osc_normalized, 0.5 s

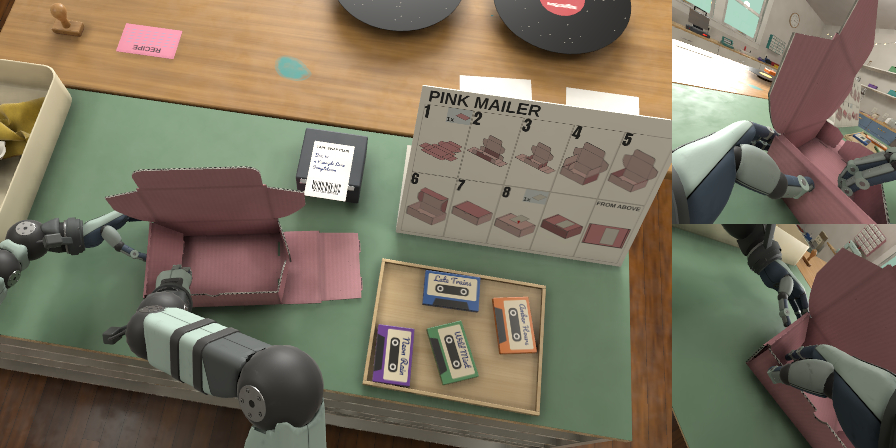R 504 9 57, -15 3 -99, 98 15 -14, 31, tips 30 48 98, 19 94 102, 3 90 105, -11 90 102. L 619 65 56, -41 -86 -29, -91 41 7, 65, tips 17 -10 106, 16 -88 105, 4 -87 108, -11 -90 102. Base. Camera 224 -263 1100, 38 0 -92, 1 -100 1

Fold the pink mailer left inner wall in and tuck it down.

[0.007, 0.037, -0.037, 0.322, 0.085, 0.021, 0.27, 0.000, 0.000, 0.000, 0.000, 0.000, 0.000, 0.000, 0.000, 0.000, 0.000, 0.000, 0.000, 0.005, -0.028, 0.002, 0.000, 0.000, 0.000, -0.58, 0.000, 0.000, 0.000, 0.000, 0.000, 0.000, 0.000, 0.000, 0.000, 0.000, 0.000, 0.000, 0.000, 0.000, 0.000]
